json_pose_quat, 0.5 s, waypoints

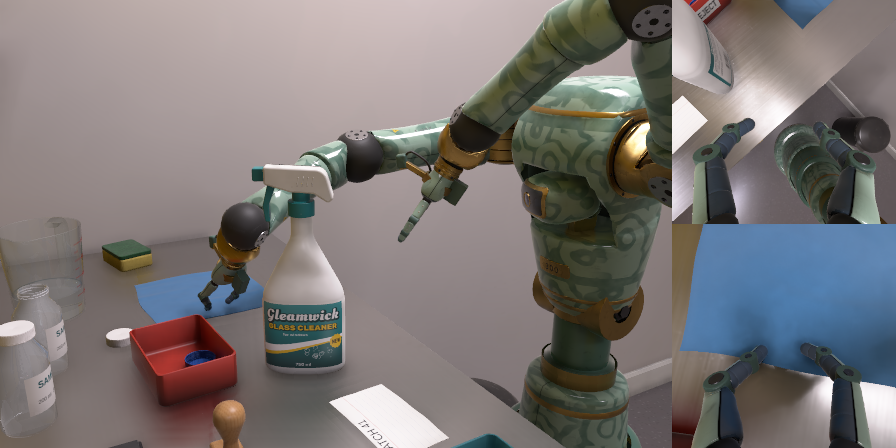R 556 -237 18, 12 -51 -85, -97 -24 1, 25, tips 0 -18 96, 0 18 97. L 329 -48 156, 35 -36 -86, -71 -71 0, 46, tips 0 29 97, 0 -28 96. Camera 783 628 405, -43 -86 -28, -89 45 -1
{"right": {"position": [0.556, -0.237, 0.018], "rotation": [0.171, 0.758, -0.592, 0.214], "gripper": 0.025, "thumb": [0.000, -0.018, 0.096], "index": [0.000, 0.018, 0.097]}, "left": {"position": [0.329, -0.048, 0.156], "rotation": [0.102, 0.892, -0.370, 0.239], "gripper": 0.046, "thumb": [0.000, 0.029, 0.097], "index": [0.000, -0.028, 0.096]}}

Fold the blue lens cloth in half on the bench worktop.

{"right": {"position": [0.556, -0.236, 0.008], "rotation": [0.170, 0.758, -0.592, 0.215], "gripper": 0.020, "thumb": [0.000, -0.013, 0.096], "index": [0.000, 0.013, 0.097]}, "left": {"position": [0.328, -0.047, 0.157], "gripper": 0.047, "thumb": [0.000, 0.029, 0.096]}}
